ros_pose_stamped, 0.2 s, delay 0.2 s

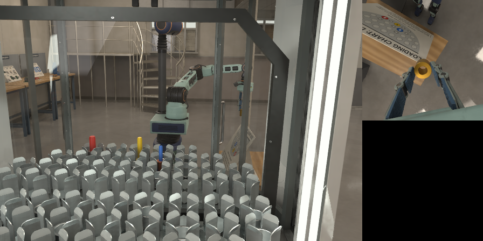R 472 257 353, -3 -4 -100, -73 68 0, 45. Base. Camera 214 -1937 779, -8 97 -23, 100 8 2
pose: {position: {x: 0.4716, y: 0.2573, z: 0.3531}, orientation: {x: 0.397, y: -0.917, z: 0.012, w: 0.024}}
gripper: {position: 0.0450}
base: {forward: 0.0000, left: 0.0000, turn_left: 0.000}

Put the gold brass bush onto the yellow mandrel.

pose: {position: {x: 0.4409, y: 0.1589, z: 0.3649}, orientation: {x: 0.419, y: -0.907, z: 0.016, w: 0.028}}
gripper: {position: 0.0356}
base: {forward: 0.0000, left: 0.0002, turn_left: 0.000}
